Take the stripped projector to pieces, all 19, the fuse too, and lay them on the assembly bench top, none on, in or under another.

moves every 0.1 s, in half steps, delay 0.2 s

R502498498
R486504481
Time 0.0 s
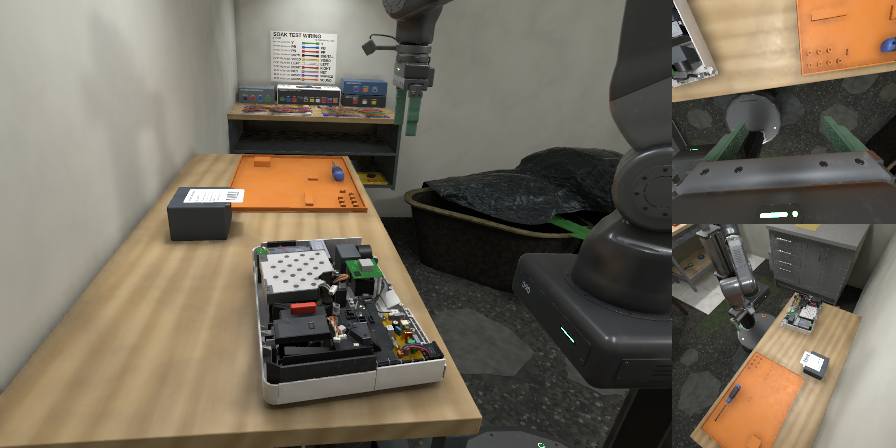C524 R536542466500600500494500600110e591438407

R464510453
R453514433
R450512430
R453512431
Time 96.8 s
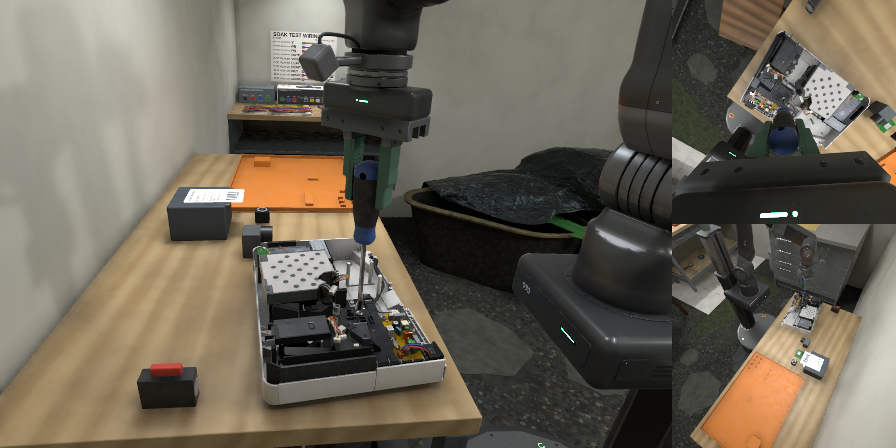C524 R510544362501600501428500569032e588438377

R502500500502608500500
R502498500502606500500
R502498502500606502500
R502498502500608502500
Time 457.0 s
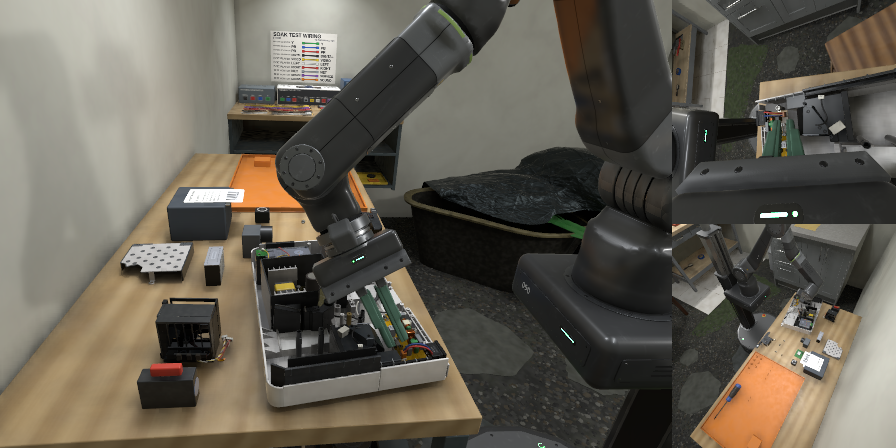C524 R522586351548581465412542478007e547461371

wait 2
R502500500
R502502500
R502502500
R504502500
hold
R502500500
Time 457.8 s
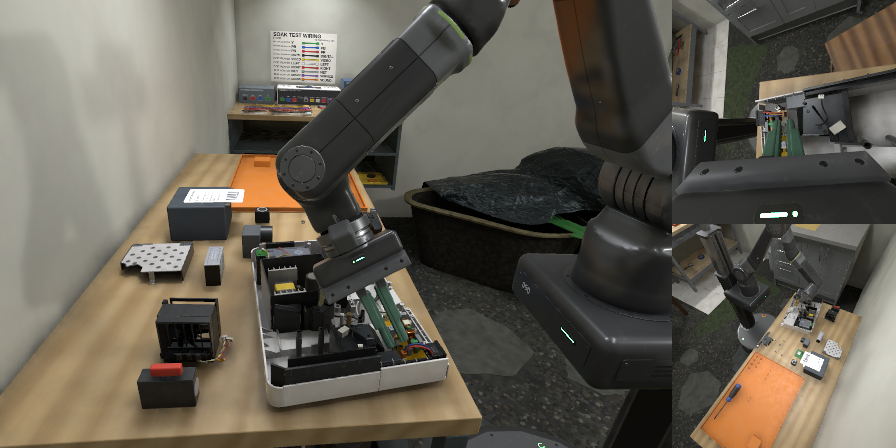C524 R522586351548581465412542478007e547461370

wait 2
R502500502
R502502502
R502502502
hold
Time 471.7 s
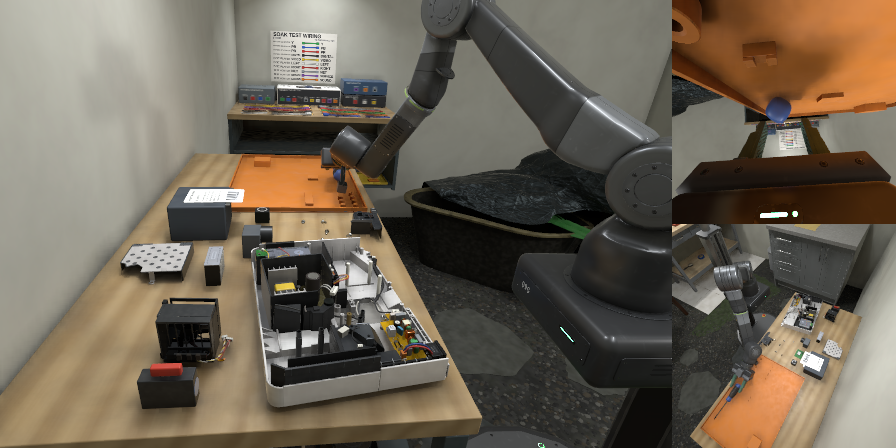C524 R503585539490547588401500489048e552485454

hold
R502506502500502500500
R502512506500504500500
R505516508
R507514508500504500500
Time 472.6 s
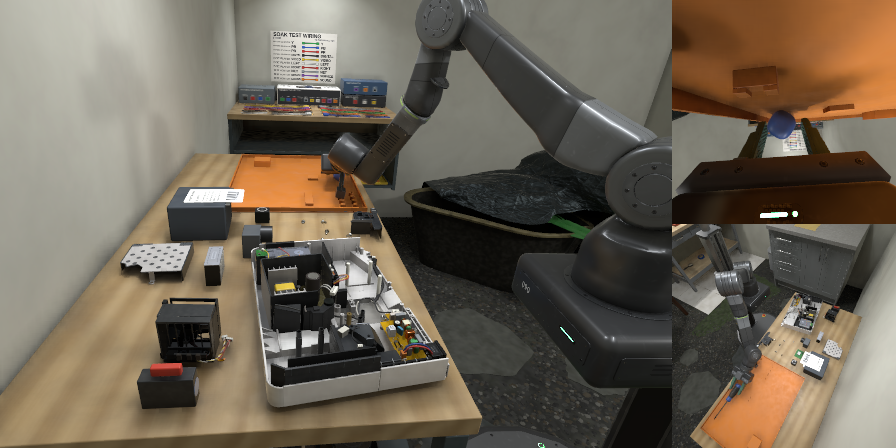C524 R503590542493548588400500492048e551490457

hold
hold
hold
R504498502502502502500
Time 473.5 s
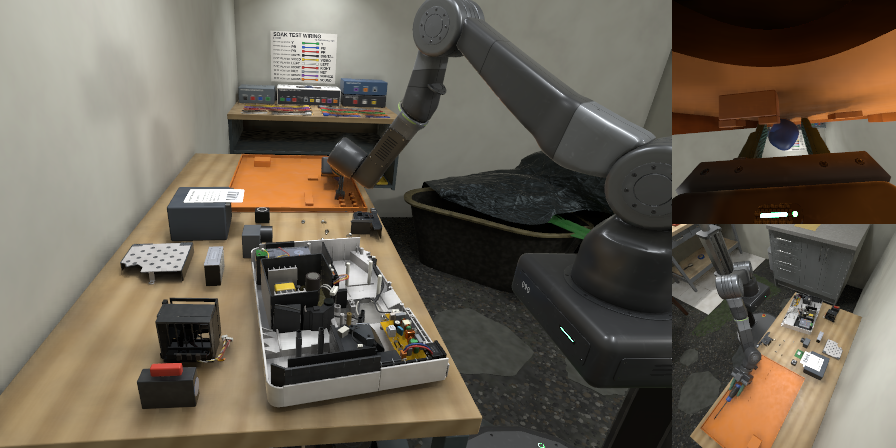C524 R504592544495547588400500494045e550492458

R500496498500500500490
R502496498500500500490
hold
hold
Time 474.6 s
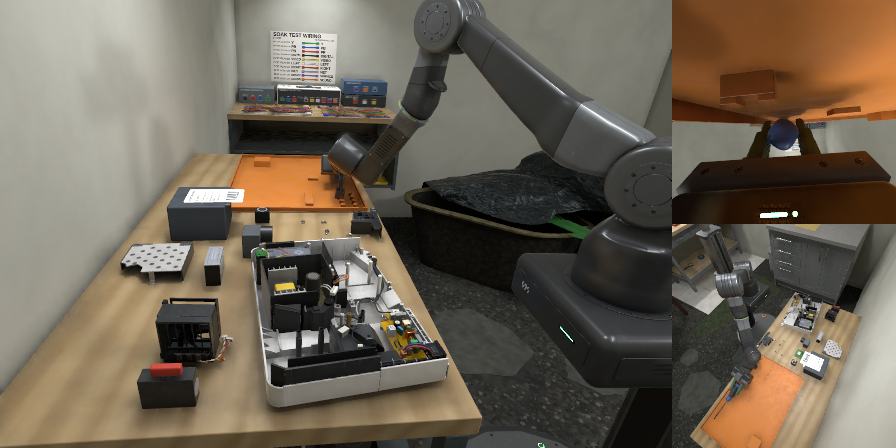C524 R504590544494547588400500494033e550491457

R504424468498504502500
R505424456494508506500
R505438441489512511500
R509454433485516513500
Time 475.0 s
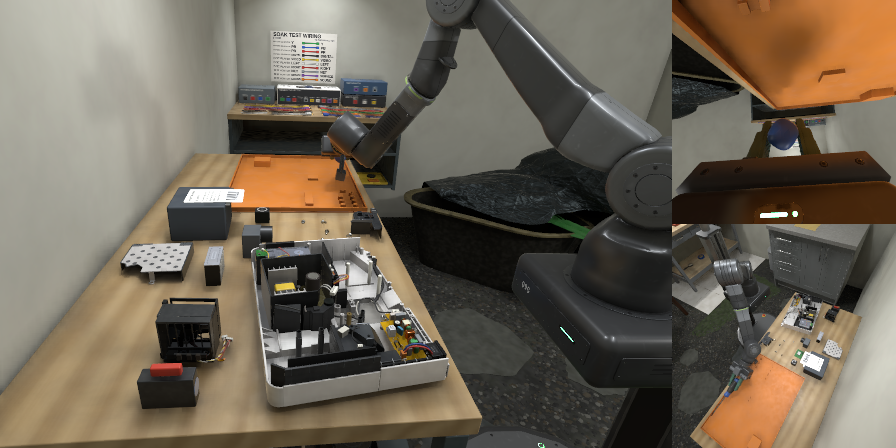C524 R504575538495548587400499495033e553480451

R511460429483518513500
R511462429481518514500
R508462427481516516500
R504464427481516516500
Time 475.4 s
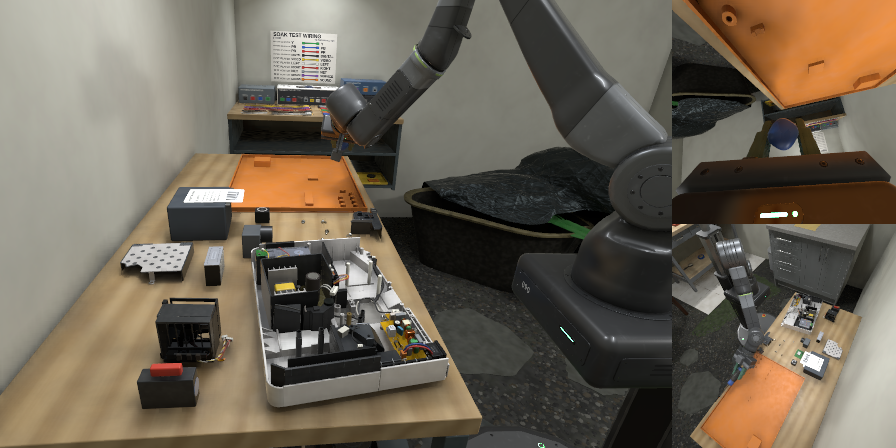C524 R505566526499557582401490506033e555468438

R505462429483518513500
R509462429483518513500
R511464429481518516500
R510466427481518516500
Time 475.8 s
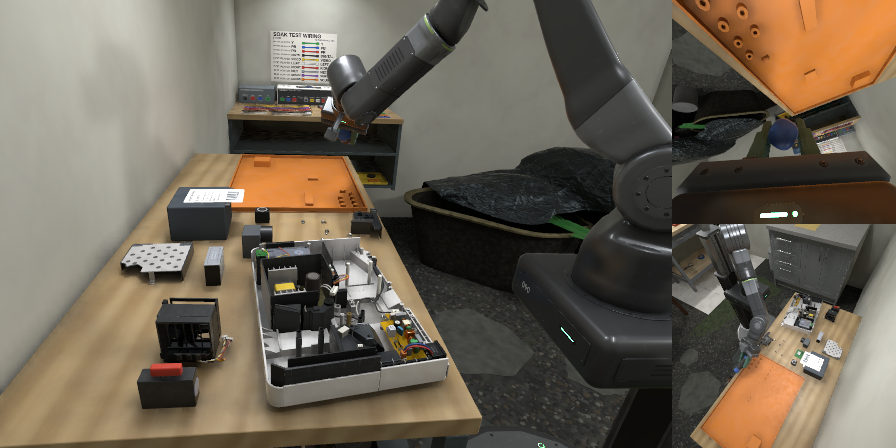C524 R506557509502569572404480522033e559458426

R510468425481518514500
R510468423481518514500
R510472421481516516500
R508476419481516516500
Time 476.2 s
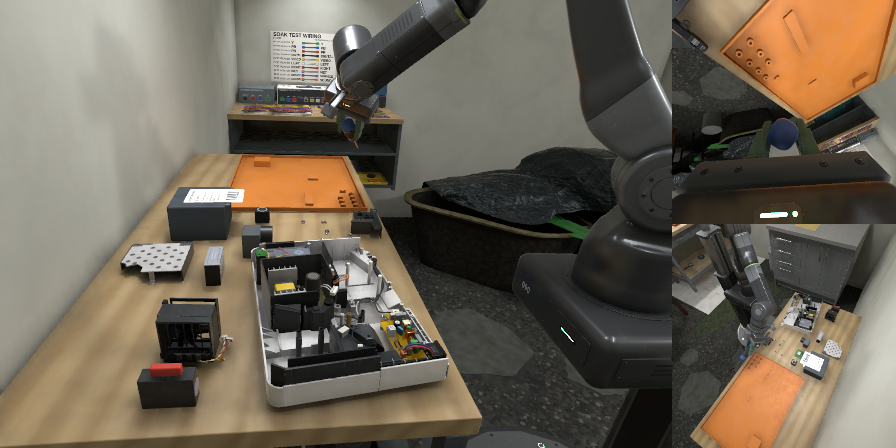C524 R508551495503578563410474536033e565450416

R506480419481518514500
R506482421481518514500
R506482423483518515500
R508482423483518515500
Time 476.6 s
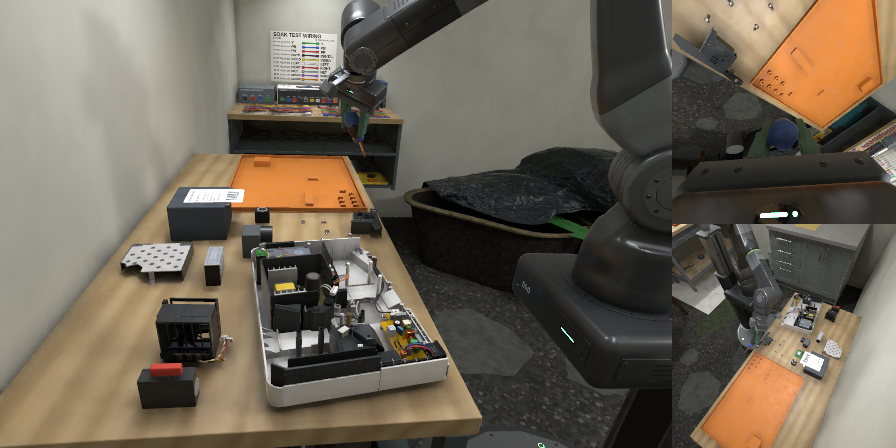C524 R510545475500587549420471552033e573444407

R508482421481516514500
R508482419481516514500
R508484419481518516500
R510484421481518516500
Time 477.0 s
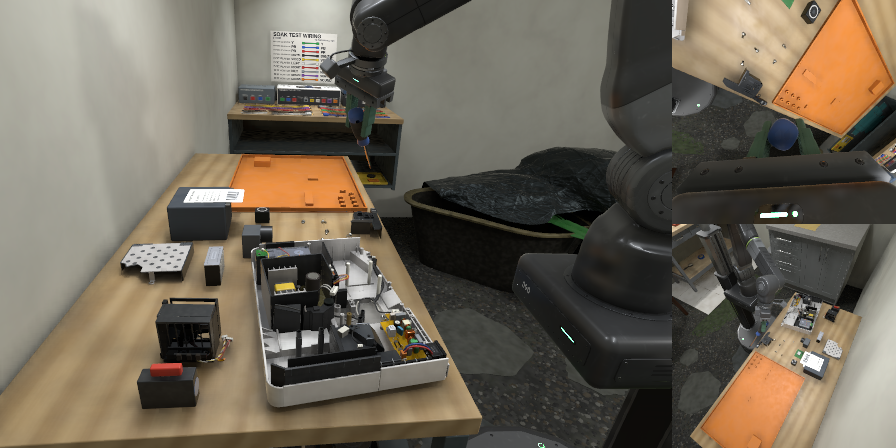C524 R511542461497592539429470564033e581440400

R510484423481518514500
R506486421481518514500
R504482419481516516500
R506480419481516516500
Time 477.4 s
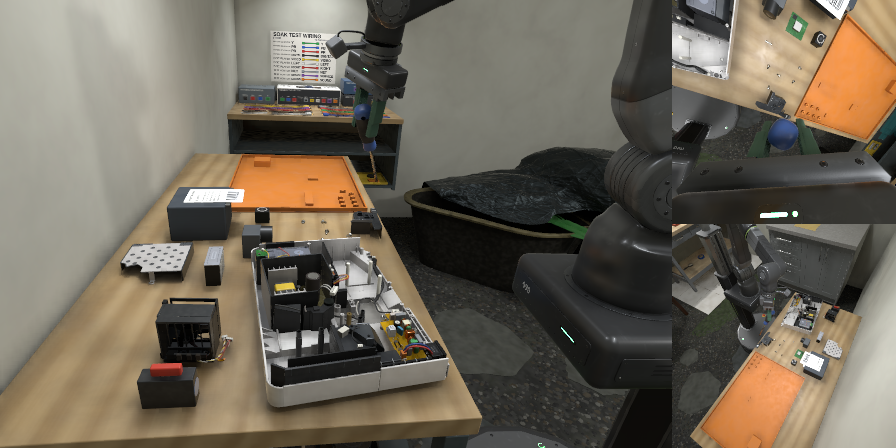C524 R513539441490596525444473578033e591436395

R506480419481518516500
R506480417481518516500
R508480419481516514500
R508480423481516514500
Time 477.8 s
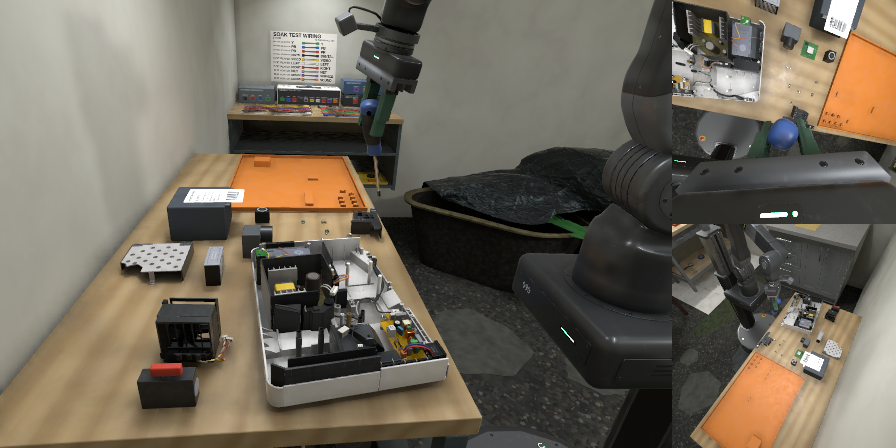C524 R514535423481597514457479588033e601434391

R506482421481518516500
R504484417481518516500
R503490415481516516500
R504494417481516516500
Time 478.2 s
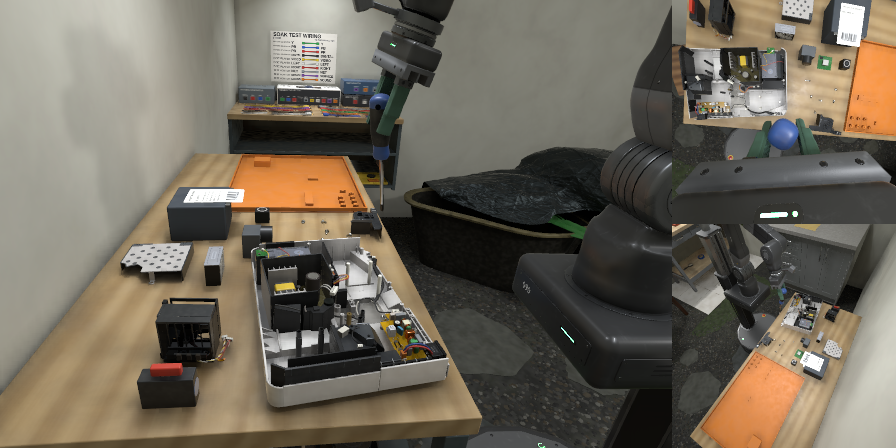C524 R516531406471596504471488595033e612433389

R504500419483514513500
R502508418485512511500
R501516414
R503520409496502502500
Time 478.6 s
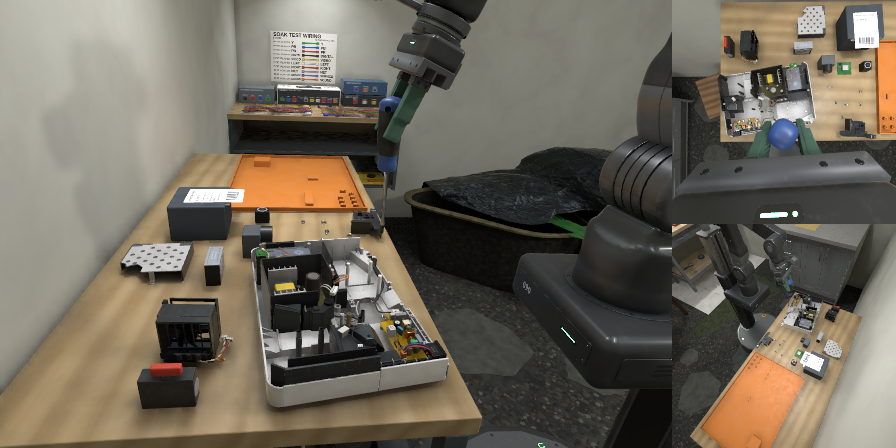C524 R517530388461592495483498598033e621433389

R504528417
R503538434
R501544458
R500546480
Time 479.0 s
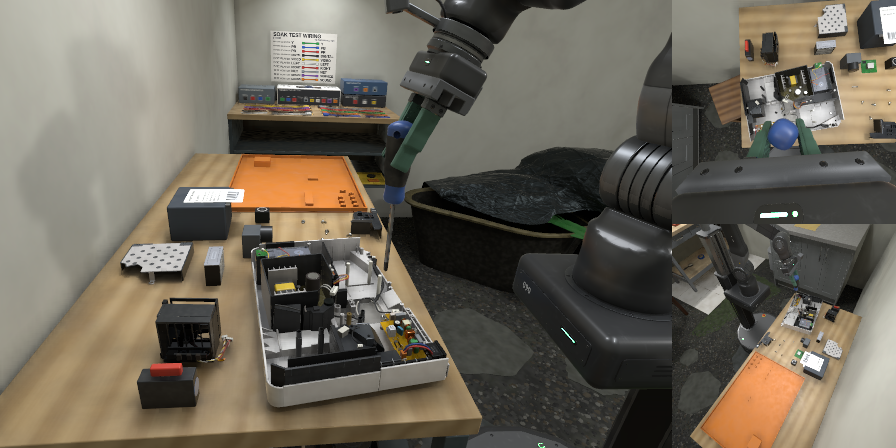C524 R518536370459591494485500599033e619433389

R502540494
R502530498
R502516500
R500504500
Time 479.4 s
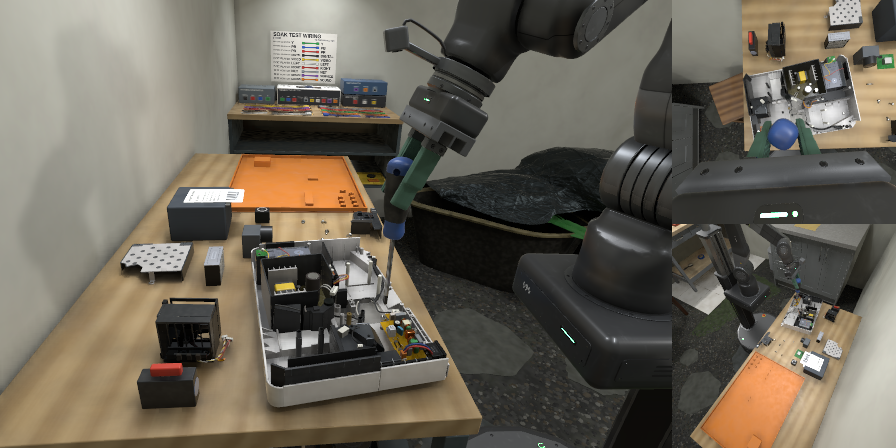C524 R518545365459591494485500599033e612433386

hold
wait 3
R498500502
R498500504
hold
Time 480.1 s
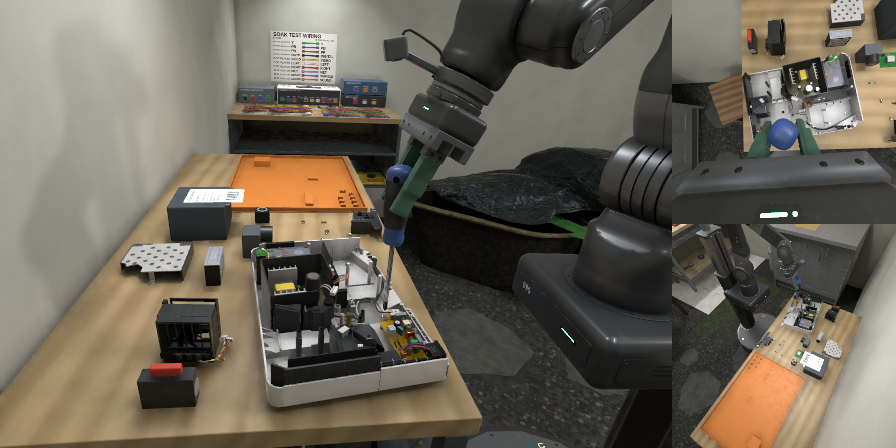C524 R518546365459591494485500599033e610433385

hold
hold
R504504502
R508508505
R506508504
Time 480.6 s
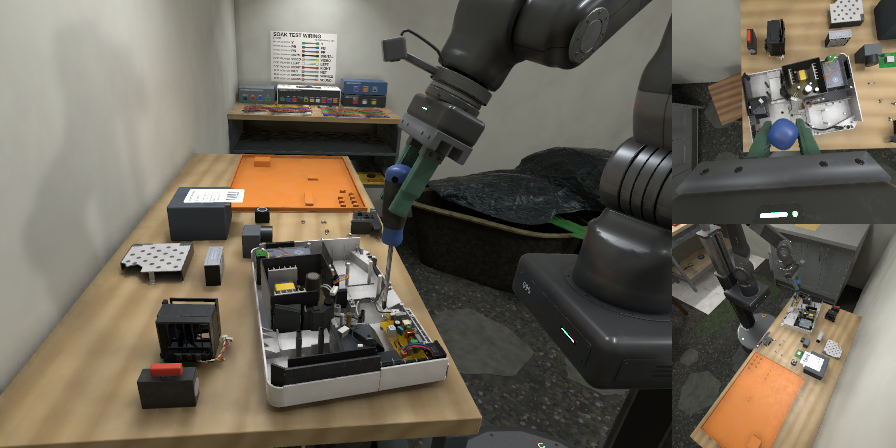C524 R518546366459591494485500599033e610433385

R502508502
R500506500
hold
hold
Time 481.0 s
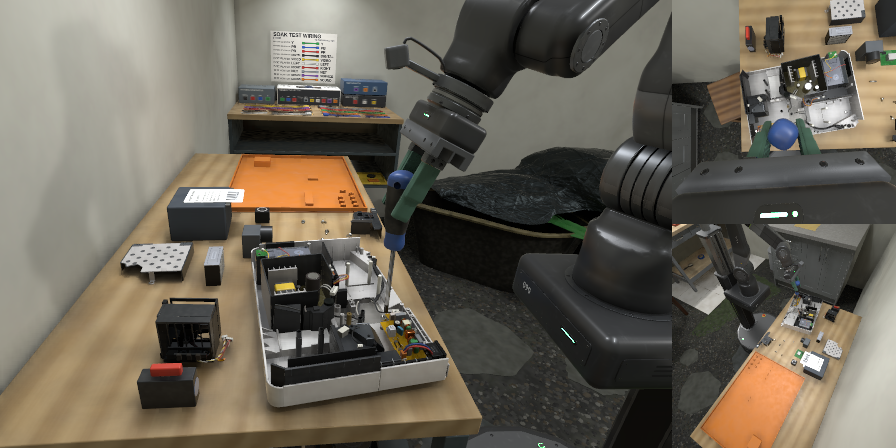C524 R518548366459591493485500599033e609433385

R502502500
R502504502
R500504502
R500502500
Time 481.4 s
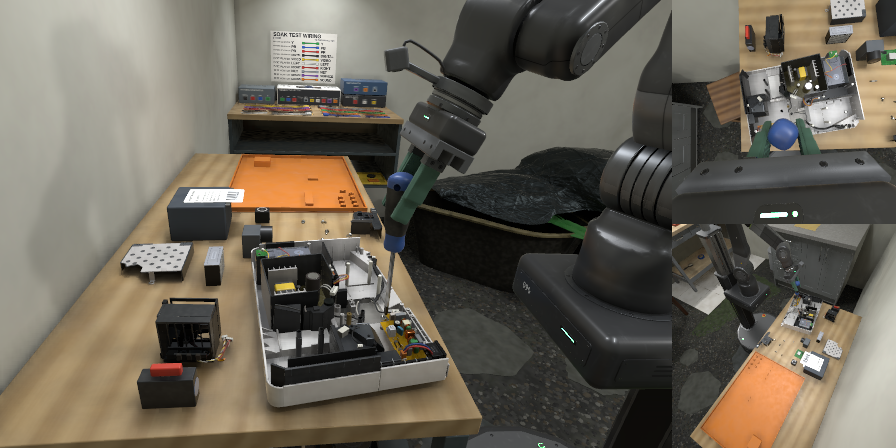C524 R519549366459591494485500599033e609433384

hold
hold
hold
R500502500500500500508
hold
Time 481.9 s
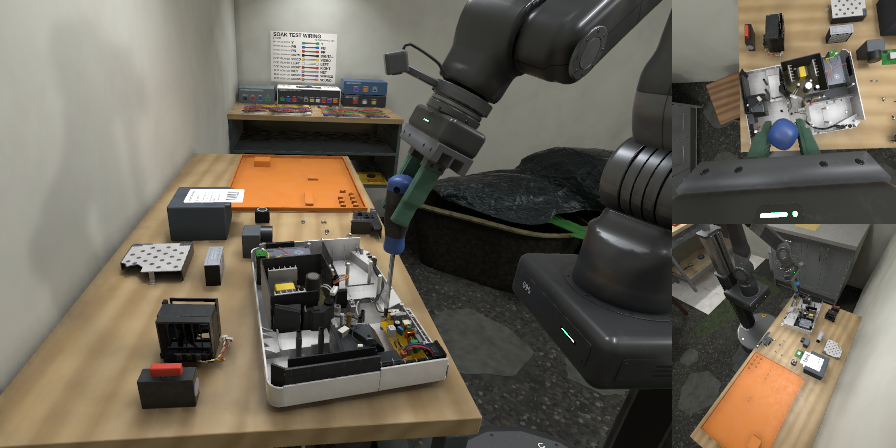C524 R518550366459591494485500599033e608433384

R502502502502500494500
R504500502501500490500
R504500500501500488500
R504500500501500486500
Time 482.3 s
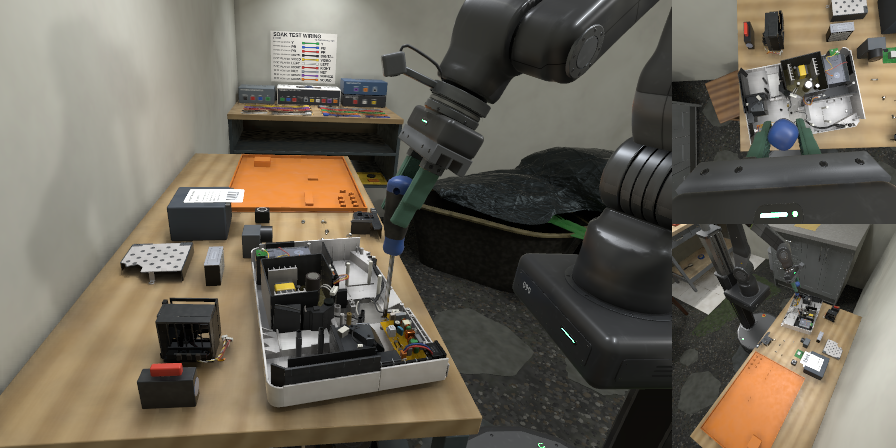C524 R518550366461592494485500599034e607433384

R504500500503500486500
R502500500503500486500
R504500500501500486500
R502500500501500488500
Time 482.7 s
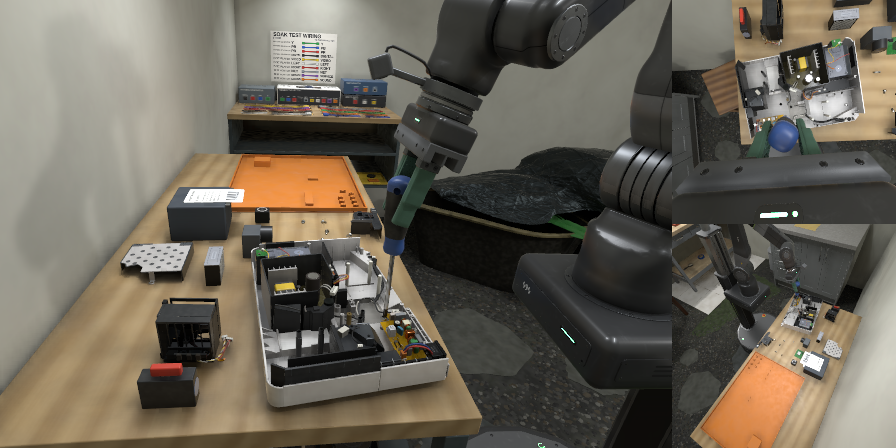C524 R519550366469595495485500599034e605434383

R502498500501500488500
R504500502501500486500
R504500502501500486500
R504500502501500488500
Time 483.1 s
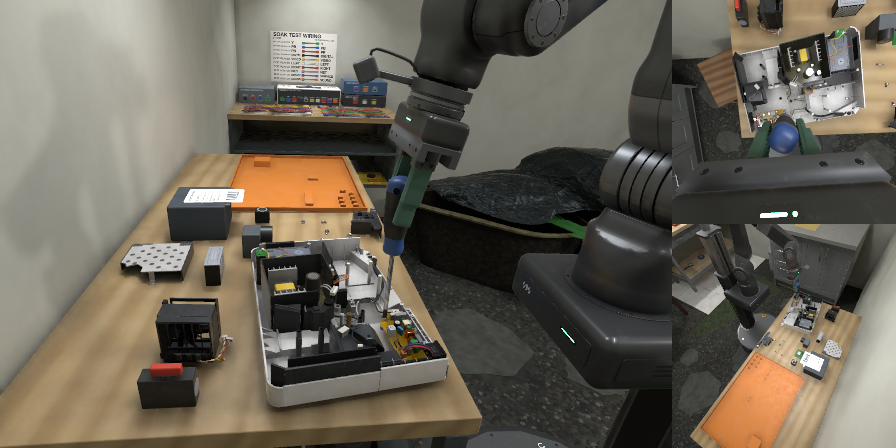C524 R519550366480598497485500599034e602434382

R502500502501500488500
R502500502501500488500
R502500500503500486500
R504500500503500486500
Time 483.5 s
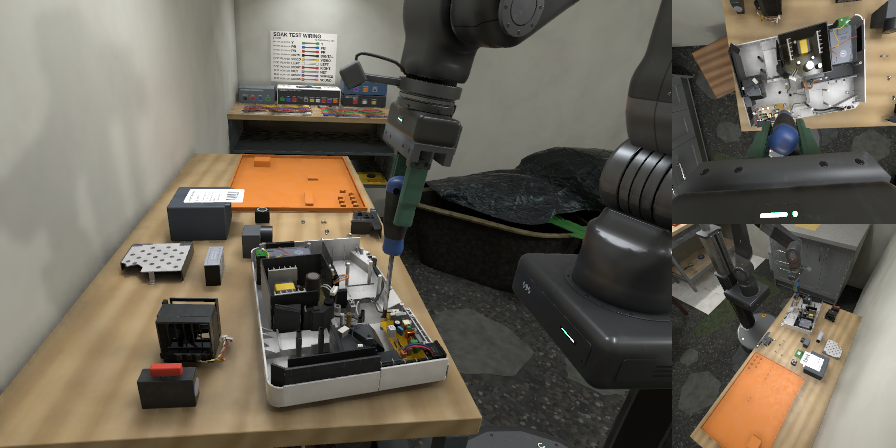C524 R520550366488599498485501599034e598435381

R502500500501500488500
R504500502501500488500
hold
hold
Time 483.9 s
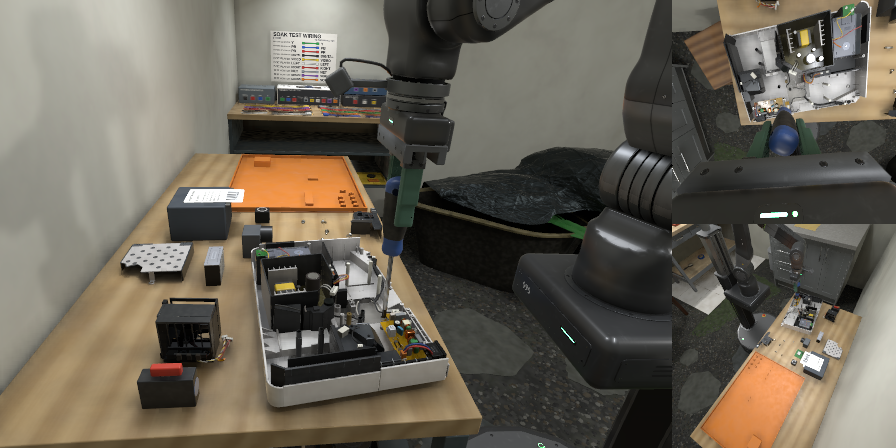C524 R520550366498600499485500599034e594436379

hold
hold
R498500500
R494500500500508498500
R494500500500542500500
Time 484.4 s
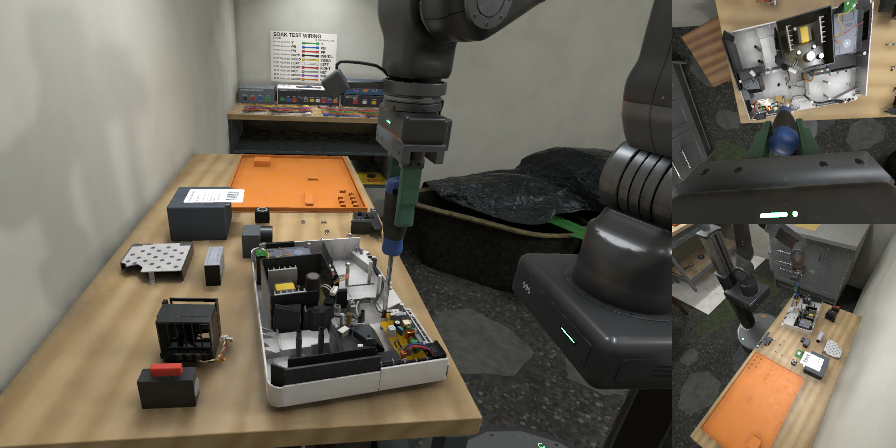C524 R520550366500600500485500599034e593436379

R498500500500580502500
R502500500500598502500
R502500500500594500500
R500500500500558500500
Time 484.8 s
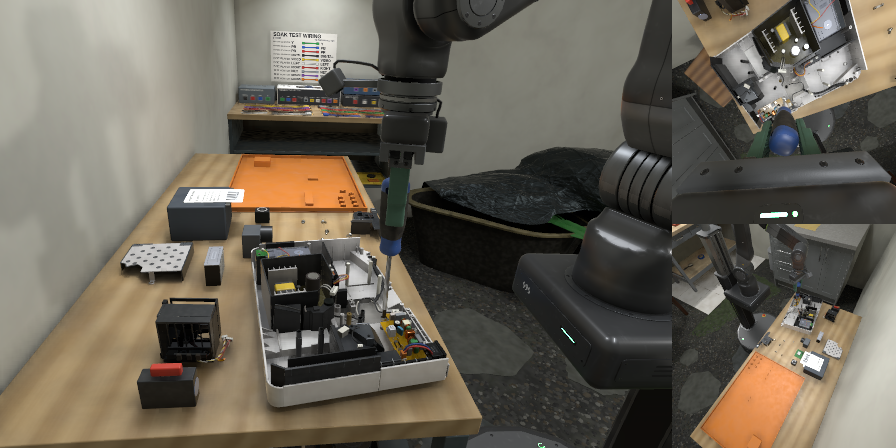C524 R519550366501600500526500597034e592436379

hold
R502500502500502500500
hold
hold
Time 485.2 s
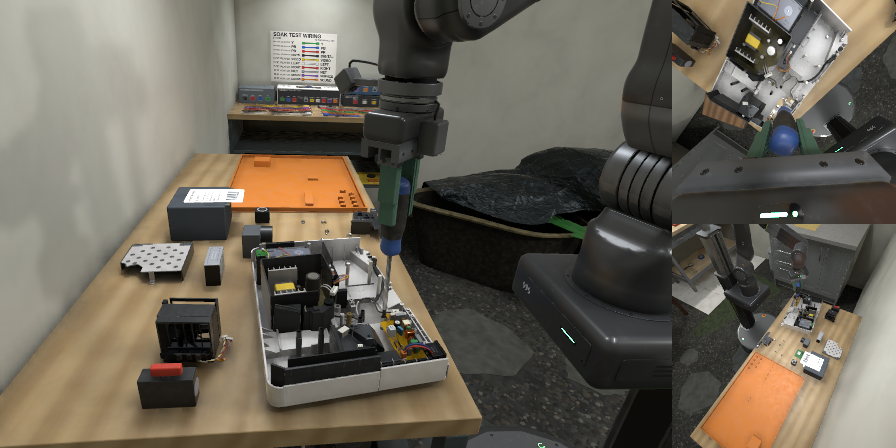C524 R519550366501600500558500582034e592436379

R500500500
R500500500500508500500
R500500500500542500500
R500500500500580500500
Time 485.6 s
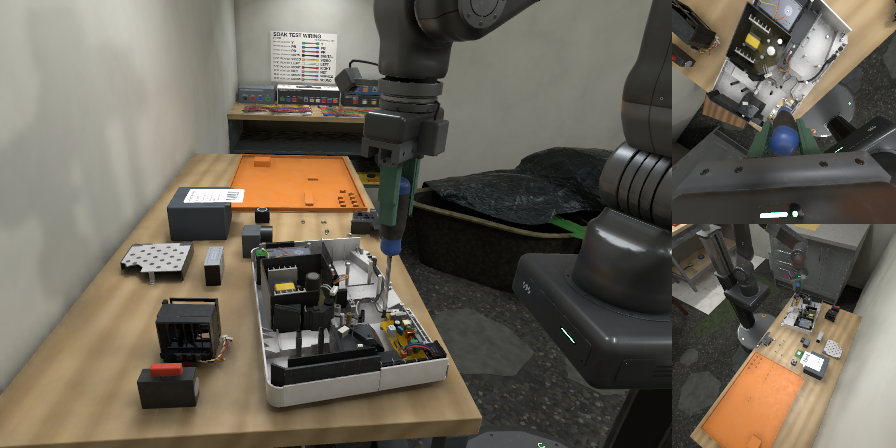C524 R519550366500600499558500582034e592436379

R500500500500598500500
R502498500500594500500
R502498500500558502497
hold
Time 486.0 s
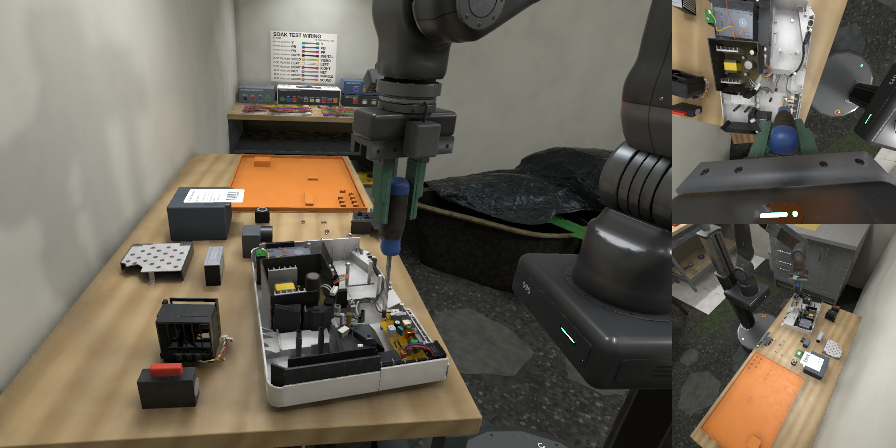C524 R519551366501600500594500535031e592436378

R502500502500502500500
R502500502500500500508
R500500500500500500508
R500498500500500500497
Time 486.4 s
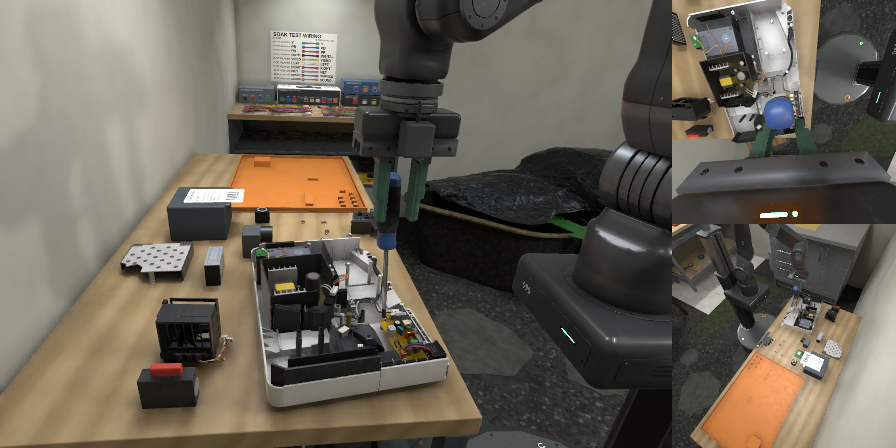C524 R519551366500600500598500519028e592436379

hold
hold
R502500500500500500497
hold
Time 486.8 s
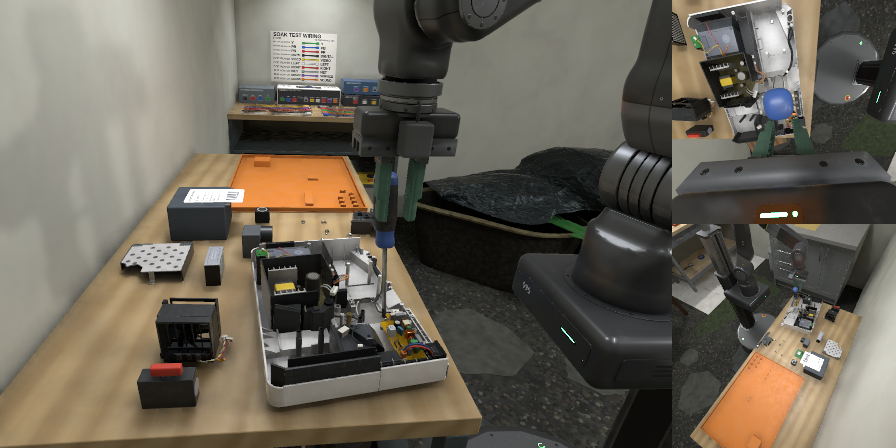C524 R519550366500600500598500518025e592436379

R502500502500500500497
hold
R502498500500500500497
hold
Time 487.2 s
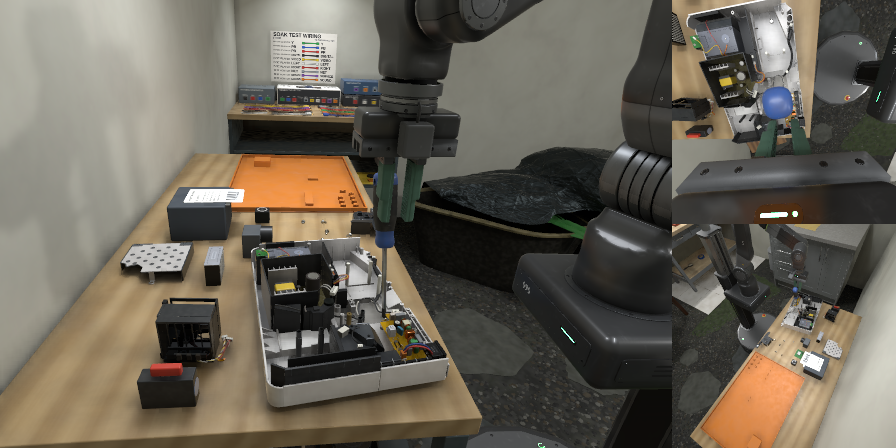C524 R519551366500600500598500518019e592436379

R500500500500500500497
R500500502
R500500502500500500497
hold
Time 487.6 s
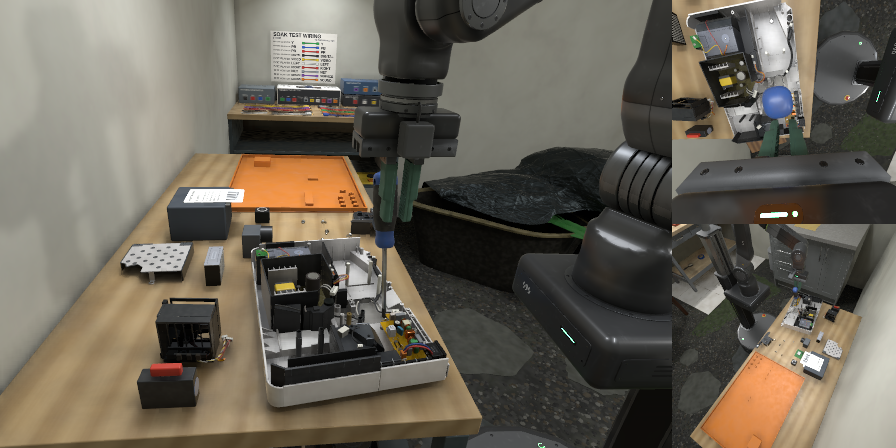C524 R519551366500600500598500518013e592436378

R502498500500500500497
hold
R502498500500500500540
R502500502500500500540
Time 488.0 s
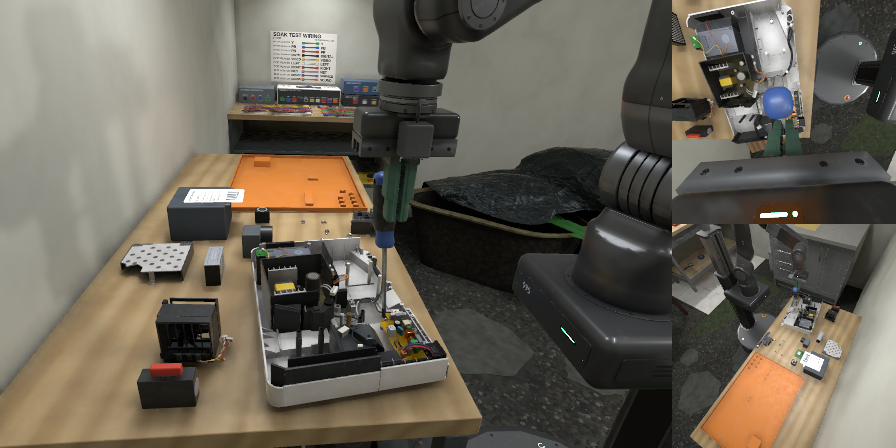C524 R519551366500600500598500518004e592436378

R502500502500500500540
R500500500500500500540
R500498500500500500530
hold
R502500504498500500500
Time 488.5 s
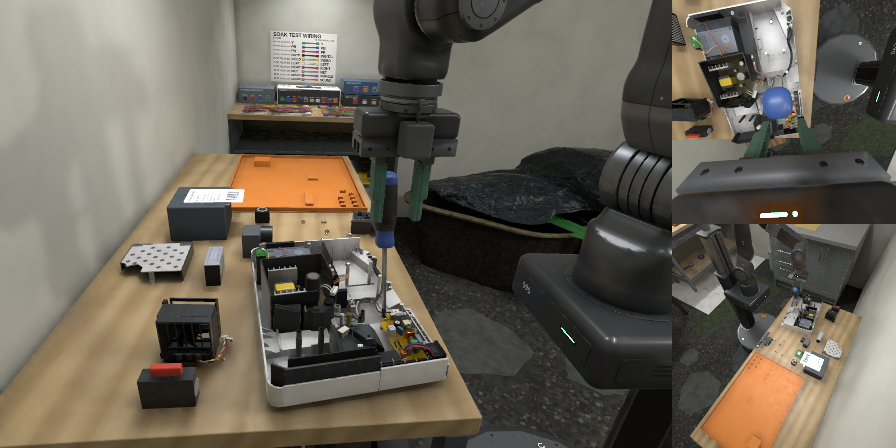C524 R519551366500600500598500518038e592436378

R499500512492500499500
R498500520484500499500
R498502524482500497500
R498502524482500497500
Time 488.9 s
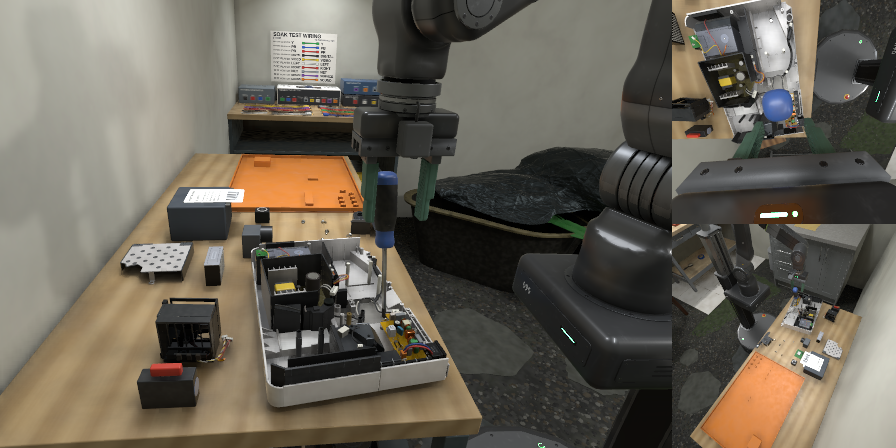C524 R519551367501600499598500518058e592436379

R496502522482500497500
R496502520484500497500
R497500512
hold
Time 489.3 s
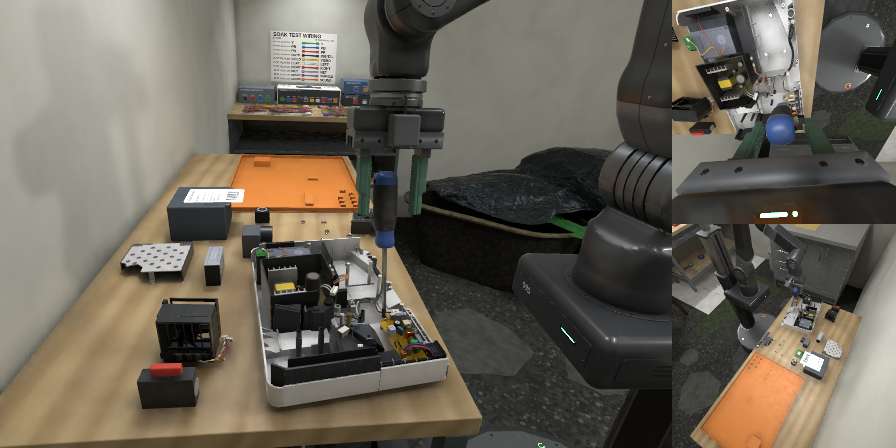C524 R518551372502599485598500518058e590436383

hold
hold
hold
hold
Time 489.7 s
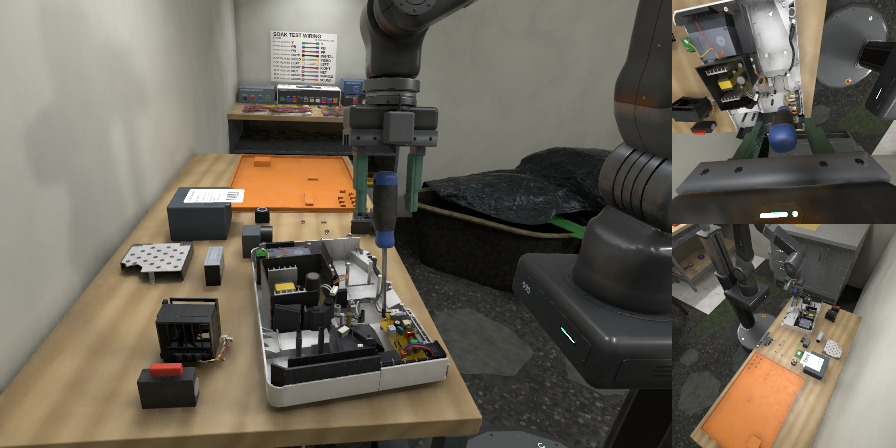C524 R517551374503598480598500518058e589437383

R504500500
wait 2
R502500502498502498500
R500498506498514494500
R499496508497532488500
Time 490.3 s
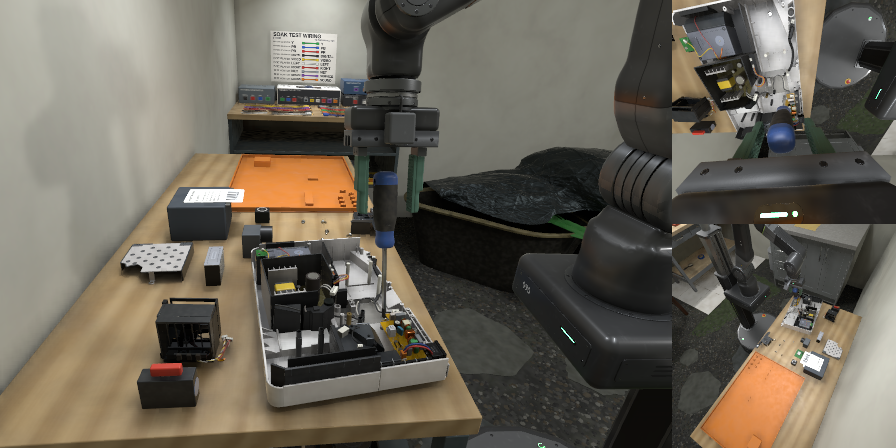C524 R518551374504598480598500518058e589437383

R500498506501564482500
R500500502504592478500
R502500500506602475500
R502500500506604475500
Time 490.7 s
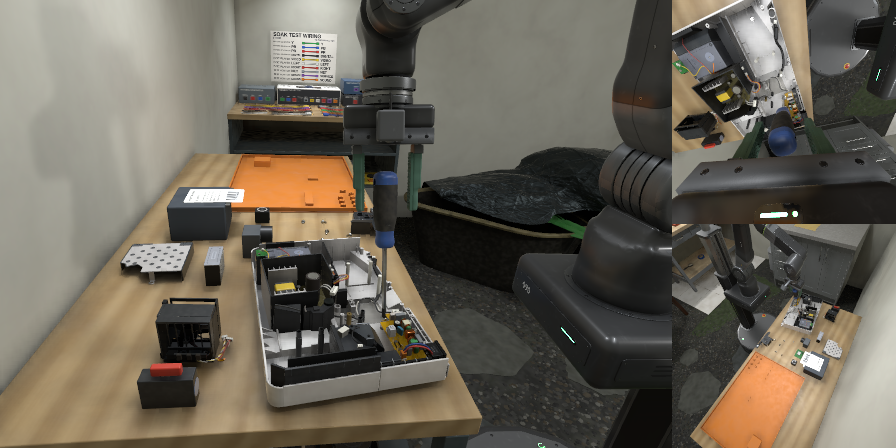C524 R517551375506597477599492491058e587437384

R500498500506606475500
R500498500506600477500
R502498502505568486500
R504498502504532494500
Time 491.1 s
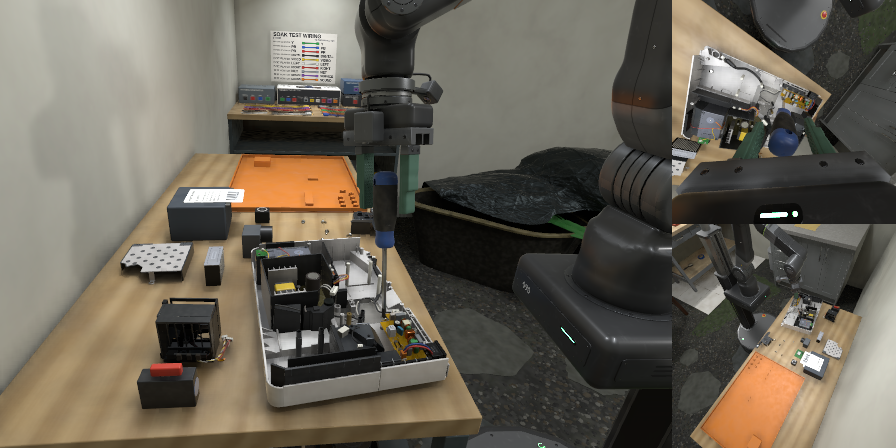C524 R517551375506597477561478424058e587437384

hold
hold
hold
R500500500500500500460
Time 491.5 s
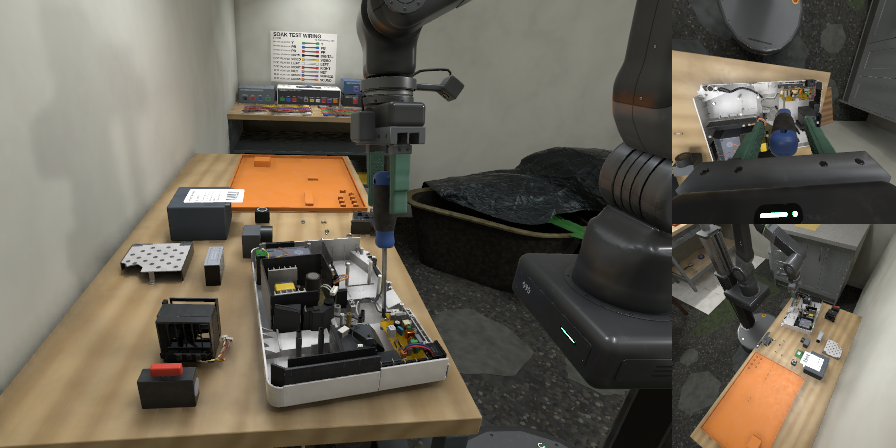C524 R518551375506597478531477408058e588437384

R500500500500500500460
R502500502500500500460
hold
R502498500
R502498500500500500461
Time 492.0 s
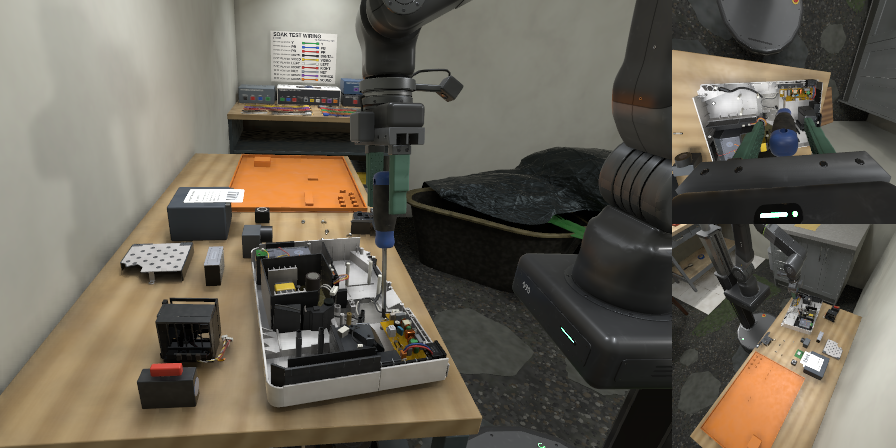C524 R517551375506597478531477408058e588437384

hold
hold
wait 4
R502498494502492502500
R503496488506484504500
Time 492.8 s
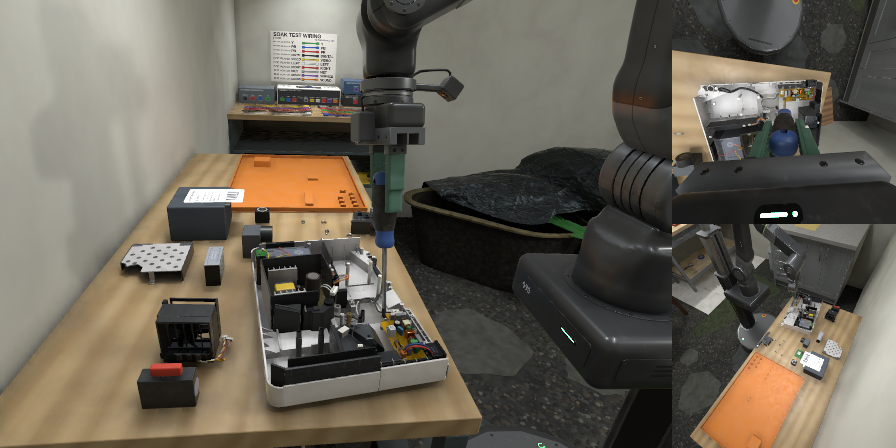C524 R518551375506597478531477408032e588437384

R505496486508482503500
R505496488508480503500
R505498490506480504500
R505498488506480504500
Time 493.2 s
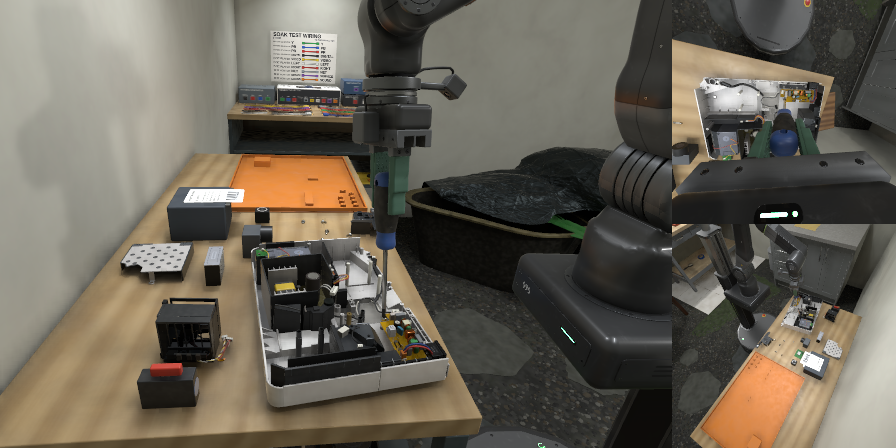C524 R518551373505598483539483410032e589437383

R505500488508480503500
R505500488508478503500
R505500488508478503500
R507500489508480503500
